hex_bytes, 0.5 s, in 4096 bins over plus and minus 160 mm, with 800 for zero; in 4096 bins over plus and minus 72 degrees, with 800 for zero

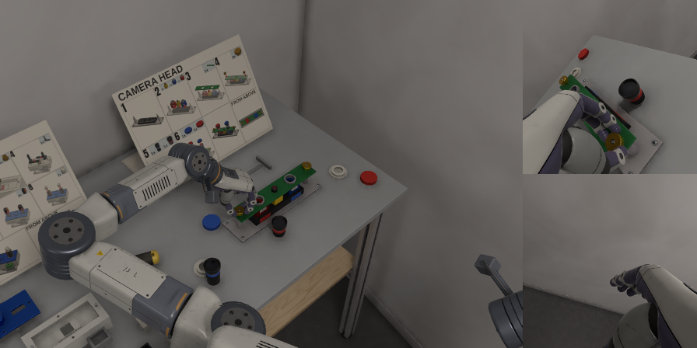R 437 823 398, 0 100 0, 95 0 30, 96, tips 15 -12 123, 21 106 124, 4 106 125, -13 107 122, -28 104 102. L -51 1019 871, 0 100 0, -93 0 -37, 16, tips 21 -32 124, 24 -64 126, 5 -62 125, -9 -40 61, -21 -40 55. Base. Camera 1097, 0 72 70, 100 0 0

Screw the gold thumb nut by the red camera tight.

8008008008008008000008008008008008008008008008008008008008008008007FF7FE7FE808807C19FFF7E08058088077F08078097F18078017F57D87FA7E47CD800800800
